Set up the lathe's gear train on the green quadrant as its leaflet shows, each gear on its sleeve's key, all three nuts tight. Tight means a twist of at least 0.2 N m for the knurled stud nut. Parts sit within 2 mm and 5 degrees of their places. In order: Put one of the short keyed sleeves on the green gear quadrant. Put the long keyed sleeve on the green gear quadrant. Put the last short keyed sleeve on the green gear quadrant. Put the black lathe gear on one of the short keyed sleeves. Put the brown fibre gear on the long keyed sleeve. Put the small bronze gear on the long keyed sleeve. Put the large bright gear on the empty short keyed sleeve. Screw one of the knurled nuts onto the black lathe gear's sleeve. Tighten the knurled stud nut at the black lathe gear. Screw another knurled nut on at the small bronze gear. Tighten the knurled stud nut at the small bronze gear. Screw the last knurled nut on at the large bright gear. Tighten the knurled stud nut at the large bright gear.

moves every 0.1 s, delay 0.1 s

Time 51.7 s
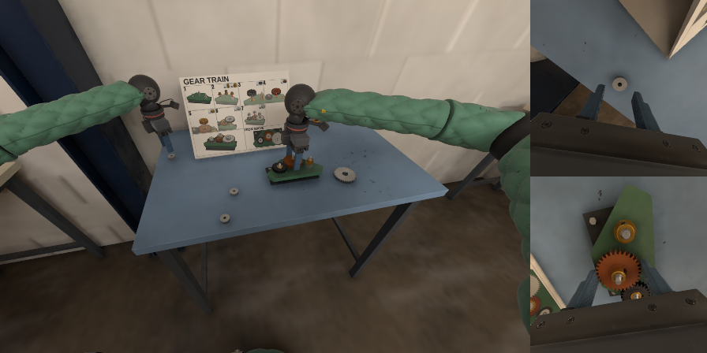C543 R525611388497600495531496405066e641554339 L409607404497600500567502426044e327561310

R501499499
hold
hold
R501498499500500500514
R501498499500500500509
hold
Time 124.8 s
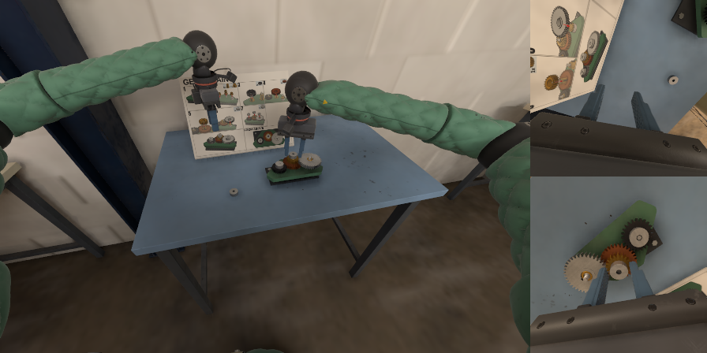C543 R524602386496600505400496505035e639561339 L458579394497600501537502407044e350546337

R500499499500446499500
R501498499500447500500
R501499499500453500465
R501501499500475500500
R500501499500500500500
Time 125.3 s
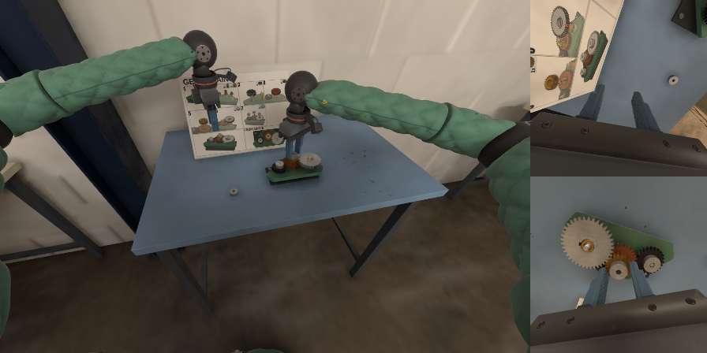C543 R525603387494600500435496424031e639561340 L458579394497600501537502407044e350546337

R500499498500528500500
R500498498500546500500e497501502
R500498498500554501500
R501498498500554501500
R501498498500555500500
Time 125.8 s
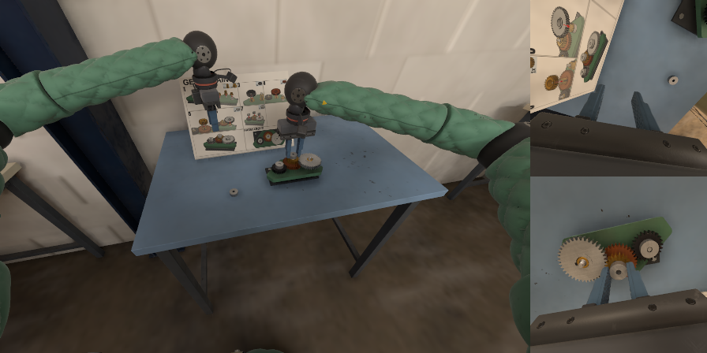C543 R525603386495600504402496479026e639561339 L458579394497600501537502407044e350546337

R500498498500555500500
R500497498500554501500e499502501
R501497498500554501500
R501497498500555500500
R501498498500554500500
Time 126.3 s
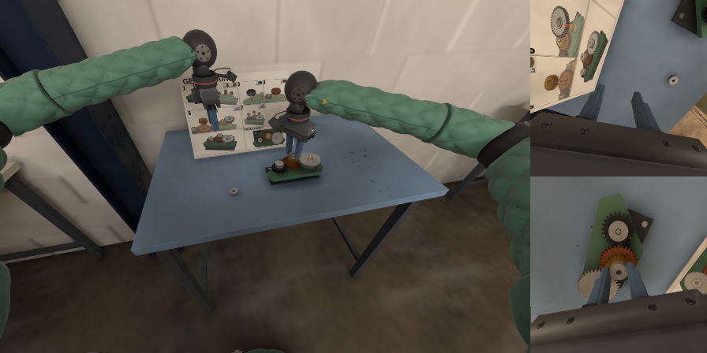C543 R523603385500600506431496572026e639561339 L458578394497600501537502407044e350546336

R501498498500554501500
R501498498500554501500
R501497498500554500500
R501497498500555500500e497501502
R501497498500554500500
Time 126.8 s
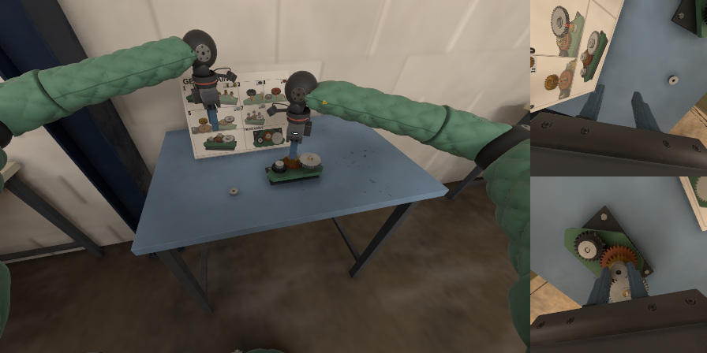C543 R522603386505600503526496597026e639563339 L458579394497600501537502407044e350546336

R501497498500553500500
R501497498500554500500
R501497498500553500500
R501497498500553500500
R501497498500554500500
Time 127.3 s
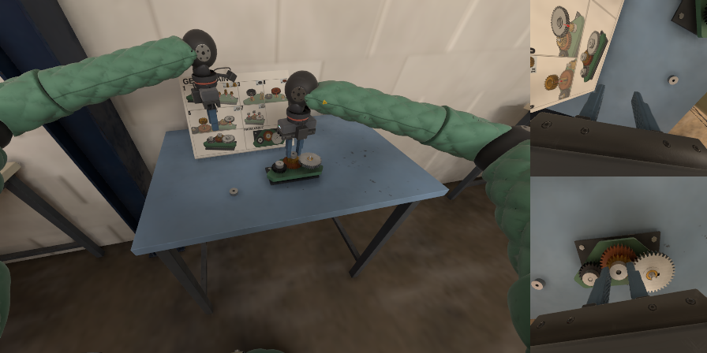C543 R522603388505600498595496531026e639563339 L458578394497600501537502407044e350545336

R501498498500555500500
R501498498500555500500e496502502
R501498498500554500500
R500498498500553500500
R500498498500553500500
